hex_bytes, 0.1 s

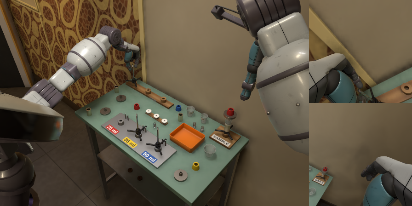R 260 389 550, 0 100 0, 75 0 66, 119, tips 21 -13 152, 30 130 154, 6 130 155. L -139 796 1296, 0 100 -1, -63 -1 -78, 10, tips 21 -36 153, 23 -80 155, 9 -54 93. Base. Camera 934, -1 63 77, 100 2 0

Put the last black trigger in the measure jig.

800800800800800800000800800800800800800800800800800800800800800800EBD8007F480080081A800800800800800800800
